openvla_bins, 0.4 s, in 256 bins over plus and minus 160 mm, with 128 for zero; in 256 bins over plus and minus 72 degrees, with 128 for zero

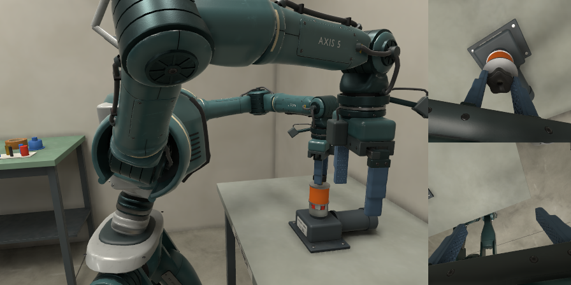R 223 76 485, 3 97 25, -2 25 -97, 110. L 313 103 899, 4 97 24, 58 -22 79, 37. Base. Camera 523, -3 -97 -25

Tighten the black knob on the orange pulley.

128 128 128 128 128 128 255 128 128 128 128 128 128 120 128 128 128
